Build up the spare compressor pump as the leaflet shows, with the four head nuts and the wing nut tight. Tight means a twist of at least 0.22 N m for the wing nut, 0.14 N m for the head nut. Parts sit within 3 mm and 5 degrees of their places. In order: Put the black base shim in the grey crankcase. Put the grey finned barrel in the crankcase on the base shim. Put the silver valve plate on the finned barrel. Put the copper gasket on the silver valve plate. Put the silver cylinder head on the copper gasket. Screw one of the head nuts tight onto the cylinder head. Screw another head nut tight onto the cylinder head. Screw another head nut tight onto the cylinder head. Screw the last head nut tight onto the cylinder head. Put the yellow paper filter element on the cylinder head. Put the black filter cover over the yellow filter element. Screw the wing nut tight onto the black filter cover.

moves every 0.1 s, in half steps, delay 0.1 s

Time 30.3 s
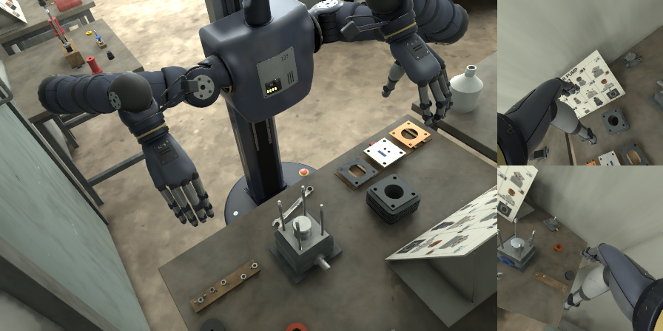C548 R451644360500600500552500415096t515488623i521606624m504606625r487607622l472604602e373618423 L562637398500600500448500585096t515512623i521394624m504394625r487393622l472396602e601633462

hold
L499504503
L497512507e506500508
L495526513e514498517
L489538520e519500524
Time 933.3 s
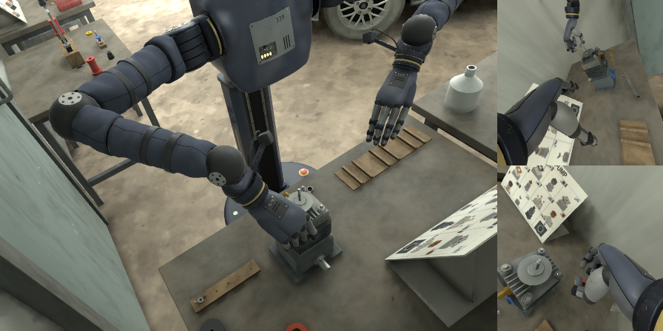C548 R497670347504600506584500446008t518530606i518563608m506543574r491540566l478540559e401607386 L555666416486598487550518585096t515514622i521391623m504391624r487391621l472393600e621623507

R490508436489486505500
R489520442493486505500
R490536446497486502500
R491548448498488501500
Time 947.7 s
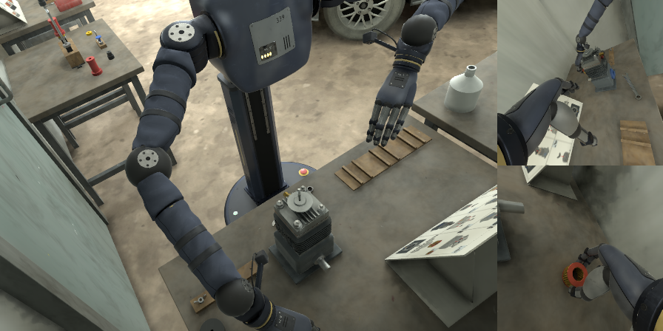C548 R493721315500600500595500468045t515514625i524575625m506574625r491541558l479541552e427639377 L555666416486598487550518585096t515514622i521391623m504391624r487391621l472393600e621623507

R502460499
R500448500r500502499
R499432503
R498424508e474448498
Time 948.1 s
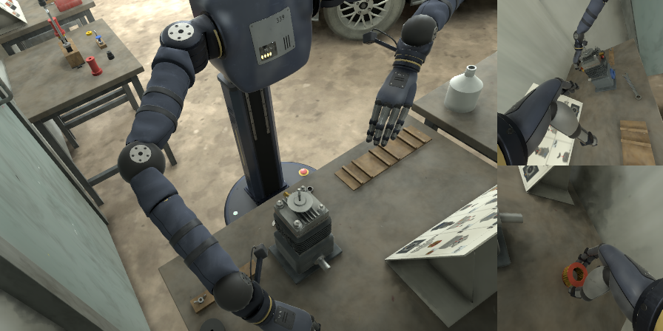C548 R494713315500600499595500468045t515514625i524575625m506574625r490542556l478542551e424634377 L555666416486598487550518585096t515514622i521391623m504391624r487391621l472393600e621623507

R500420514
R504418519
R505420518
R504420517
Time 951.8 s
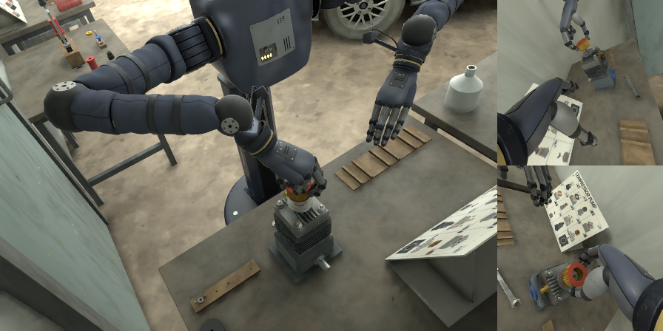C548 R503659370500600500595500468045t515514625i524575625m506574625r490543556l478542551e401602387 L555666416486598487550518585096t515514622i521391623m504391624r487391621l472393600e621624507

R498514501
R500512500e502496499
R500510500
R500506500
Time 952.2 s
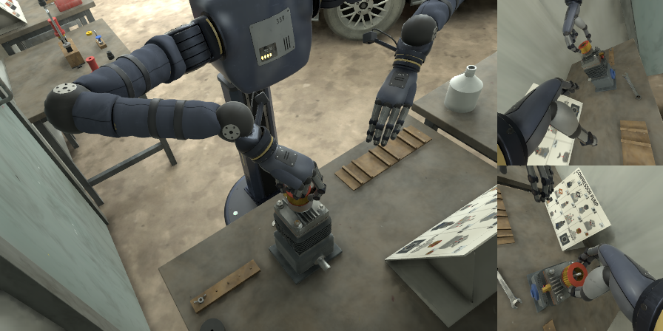C548 R503662370500600500595500468045t515514625i524575625m506574625r490543556l478542551e401603387 L555666416486598487550518585096t515514622i521391623m504391624r487391621l472393600e621624507

hold
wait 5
R502500499
R501500497
R502500496
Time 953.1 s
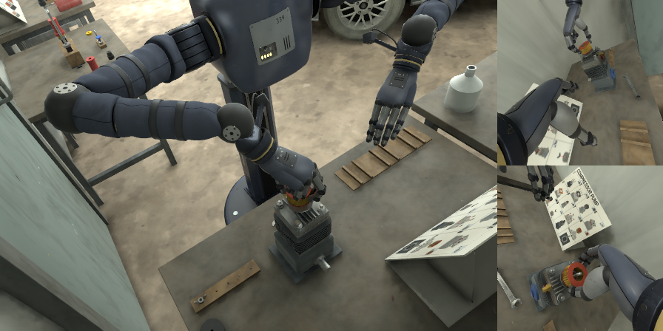C548 R503663370500600500595500468045t515514625i524575625m506574625r490543556l478542551e401603387 L555666416486598487550518585096t515514622i521391623m504391624r487391621l472393600e621624507

R501502497
R499504498
R498504501
R499504503
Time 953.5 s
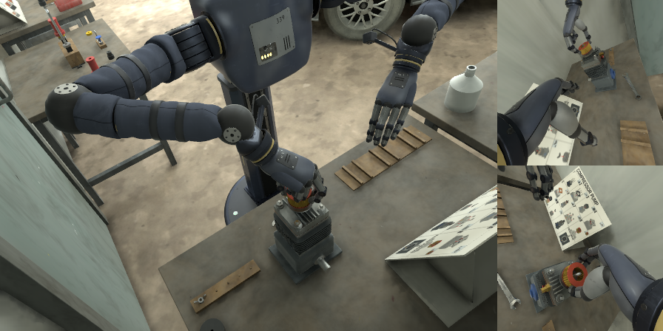C548 R503663369500600500595500468045t515514625i524575625m506574625r490543556l478542551e401603386 L555666416486598487550518585096t515514622i521391623m504391624r487391621l472393600e621624507

R501504502t502513498i499493499m500494498
hold
R500502500
R500504500
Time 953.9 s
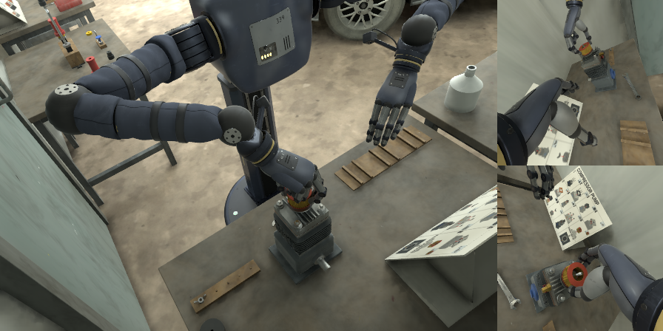C548 R503664369500600499595500468045t516514625i524575625m506573625r490543556l478542551e401603386 L555666416486598487550518585096t515514622i521391623m504391624r487391621l472393600e621624507

R498504501
R498504501
hold
R500504500
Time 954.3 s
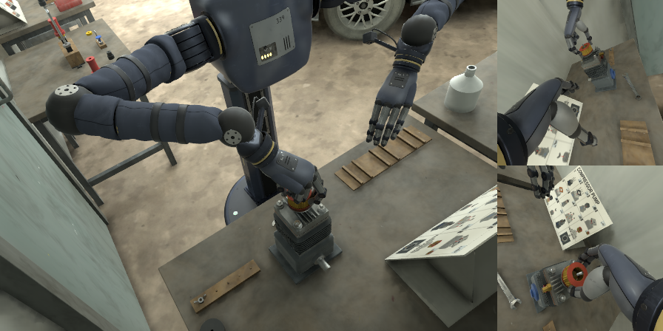C548 R503665369500600500595500468045t516514624i524575625m506573625r490543556l478542551e401604386 L555666416486598487550518585096t515514622i521391623m504391624r487391621l472393600e621624507

hold
hold
hold
R500500500
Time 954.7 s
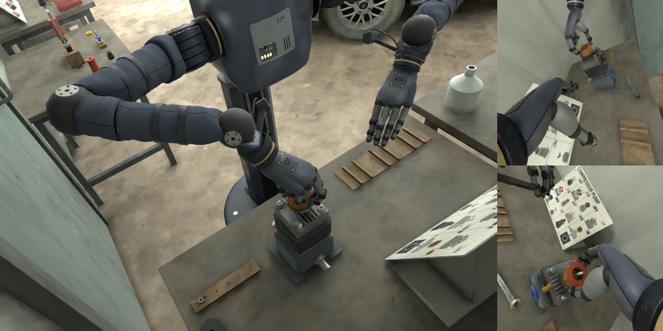C548 R503665369500600500595500468045t516514624i524575625m506573625r490543556l478542551e401604386 L555666416486598487550518585096t515514622i521391623m504391624r487391621l472393600e621624507

R502502499
Rt500513498m500495499
R501502497
hold
R500500500
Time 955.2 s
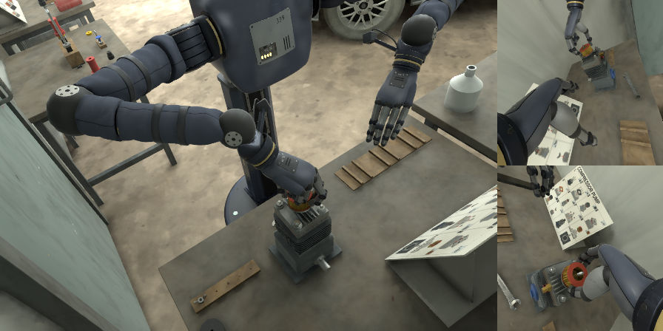C548 R503665369500600500595500468045t516514624i524575625m506573625r490543556l478542551e402604386 L555666416486598487550518585096t515514622i521391623m504391624r487391621l472393600e621624507

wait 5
Rt500511499i500494499m500496499
Rt500504500i500498500m500498500
Rt500499500i500501500m500501500
Rt500498500i500502500m500502500
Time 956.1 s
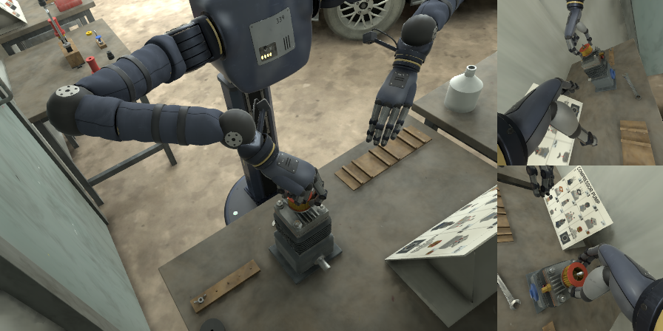C548 R503665369500600500595500468045t515514624i524575625m506574625r490543556l478542551e401604386 L555666416486598487550518585096t515514622i521391623m504391624r487391621l472393600e621624507

Rt500497500i500503500m500503500
Rt500496500i500504500m500504500
Rt500491500i500511500m500512500r500499504l500499503
Rt500484500i500518500m500519500
Rt500488500m500517500r500498507l501498506
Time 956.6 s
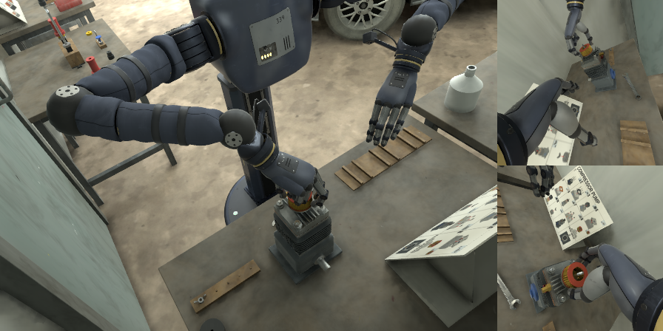C548 R503665369500600500595500468058t515508624i524582626m506581625r490542557l478542551e402604386 L555666416486598487550518585096t515514622i521391623m504391624r487391621l472393600e621624507

Rt500494500l500499503
Rr500500503l500500503
Rr500500502l500500502
Rr500500502
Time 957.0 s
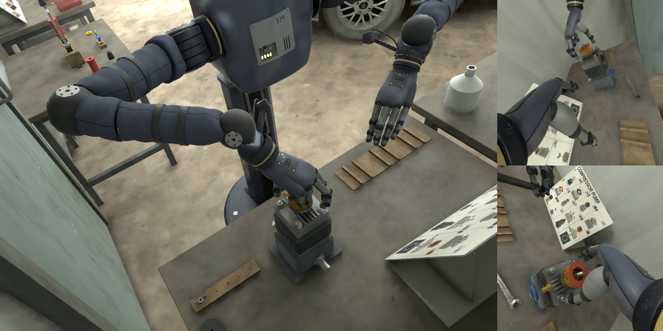C548 R503665369500600500595500468086t515496625i524597626m506597625r490541564l478540557e402604386 L555666416486598487550518585096t515514622i521391623m504391624r487391621l472393600e621624507

Rl500500501
Rr500500502l500499502
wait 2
R500490500
R498478501
R497462499
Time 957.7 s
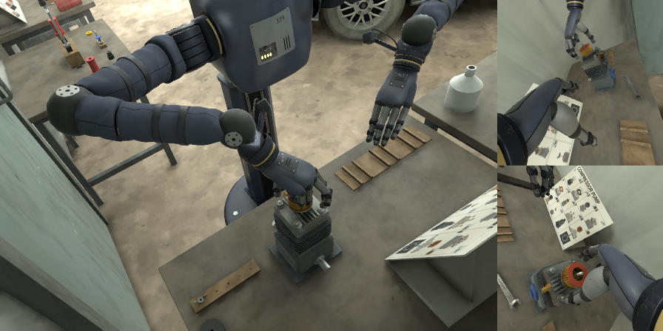C548 R503665369500600500595500468086t515496625i524597626m506597625r490541566l478539560e401604386 L555666416486598487550518585096t515514622i521391623m504391624r487391621l472393600e621624507

R499448498
R493444493
R485448486500502500500
R466470472501506502500
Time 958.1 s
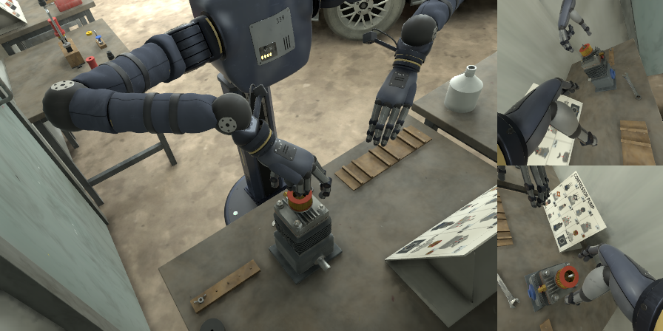C548 R502655368500600499595500468086t515496625i524597626m506597625r490541566l478539560e400602387 L555666416486598487550518585096t515514622i521391623m504391624r487391621l472393600e621624507

R449490458501508502500
R437500451502508499500e461518525
R434502451500508500500
R438508453500508500500
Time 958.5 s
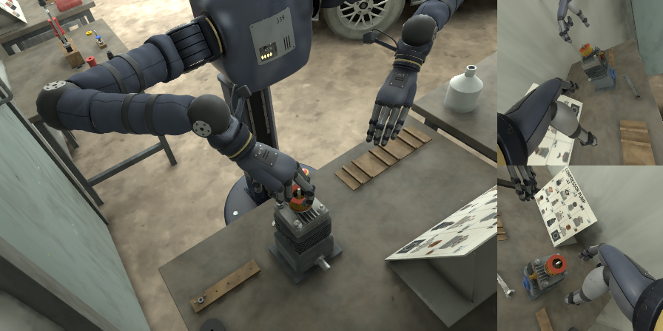C548 R492651360500600500593500463086t515496625i524597626m506597625r490541566l478539560e393604392 L555666416486598487550518585096t515514622i521391623m504391624r487391621l472393600e621624507

R441520453500508500500
R444532454500508500500
R445540456500506500500
R447546459498506501500
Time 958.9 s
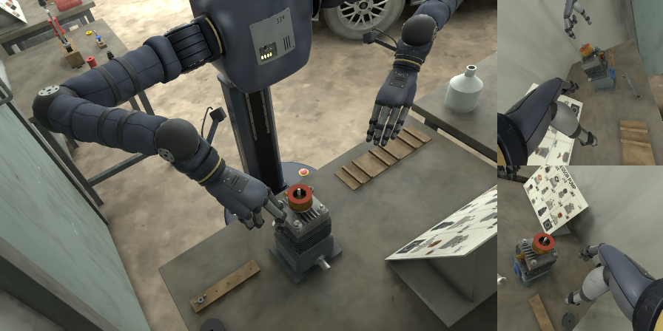C548 R479655350500600500591500458086t515496625i524597626m506597625r490541566l478539560e386610396 L555666416486598487550518585096t515514622i521391623m504391624r487391621l472393600e621624507

R450546459498508501500
R452546458500508500500
R453548457500506500500
R450550457500506500500
